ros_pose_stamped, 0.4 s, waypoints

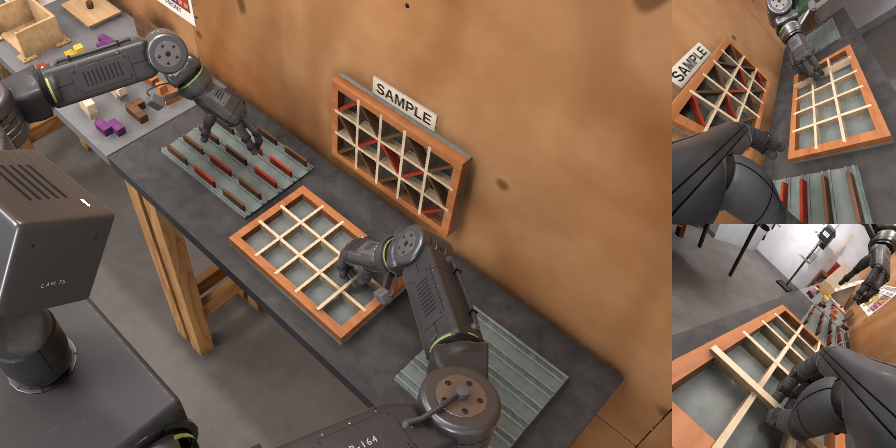R 528 9 32, -5 11 -99, -8 99 11, 1, tips 13 33 104, 18 48 104, 3 47 101, -9 33 55, -17 33 50. L 527 330 143, 0 0 -100, -50 86 0, 81, tips 13 11 103, 20 -89 104, 6 -90 105, -8 -33 56, -18 -33 50. Base. Camera 41 -435 995, 45 45 -78, 71 -70 0
right_pose: {position: {x: 0.5278, y: 0.0094, z: 0.0317}, orientation: {x: 0.040, y: -0.997, z: -0.055, w: 0.022}}
right_gripper: {position: 0.0013}
right_thumb: {thumb_x: 0.0134, thumb_y: 0.0334, thumb_z: 0.1042}
right_index: {index_x: 0.0181, index_y: 0.0479, index_z: 0.1042}
right_middle: {middle_x: 0.0026, middle_y: 0.0466, middle_z: 0.1013}
right_ring: {ring_x: -0.0085, ring_y: 0.0334, ring_z: 0.0552}
right_little: {little_x: -0.0174, little_y: 0.0328, little_z: 0.0500}
left_pose: {position: {x: 0.5274, y: 0.3303, z: 0.1428}, orientation: {x: -0.261, y: 0.965, z: -0.001, w: 0.000}}
left_gripper: {position: 0.0806}
left_thumb: {thumb_x: 0.0127, thumb_y: 0.0106, thumb_z: 0.1032}
left_index: {index_x: 0.0197, index_y: -0.0890, index_z: 0.1043}
left_middle: {middle_x: 0.0055, middle_y: -0.0895, middle_z: 0.1052}
left_ring: {ring_x: -0.0084, ring_y: -0.0334, ring_z: 0.0557}
left_little: {little_x: -0.0182, little_y: -0.0327, little_z: 0.0500}
base: {forward: 0.0000, left: 0.0000, turn_left: 0.000}

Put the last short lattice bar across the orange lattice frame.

right_pose: {position: {x: 0.5272, y: 0.0046, z: 0.0280}, orientation: {x: 0.040, y: -0.998, z: -0.028, w: 0.027}}
right_gripper: {position: 0.0000}
right_thumb: {thumb_x: 0.0142, thumb_y: 0.0443, thumb_z: 0.1001}
right_index: {index_x: 0.0175, index_y: 0.0416, index_z: 0.1019}
right_middle: {middle_x: 0.0033, middle_y: 0.0430, middle_z: 0.1000}
right_ring: {ring_x: -0.0086, ring_y: 0.0335, ring_z: 0.0548}
right_little: {little_x: -0.0177, little_y: 0.0328, little_z: 0.0503}
left_pose: {position: {x: 0.5279, y: 0.3304, z: 0.1427}, orientation: {x: -0.257, y: 0.966, z: -0.003, w: -0.003}}
left_thumb: {thumb_x: 0.0126, thumb_y: 0.0104, thumb_z: 0.1033}
left_index: {index_x: 0.0192, index_y: -0.0891, index_z: 0.1042}
left_ring: {ring_x: -0.0085, ring_y: -0.0335, ring_z: 0.0556}
left_little: {little_x: -0.0179, little_y: -0.0328, little_z: 0.0504}
base: {forward: -0.0003, left: -0.0003, turn_left: 0.000}
